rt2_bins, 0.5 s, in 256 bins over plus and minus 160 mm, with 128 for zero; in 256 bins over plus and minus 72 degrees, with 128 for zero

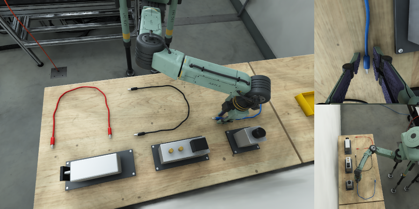R 767 212 20, 0 0 -100, 98 -19 0, 27. Camera 947 -171 675, -40 15 -90, 20 98 7

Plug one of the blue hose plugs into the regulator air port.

0 128 128 128 128 128 128 255
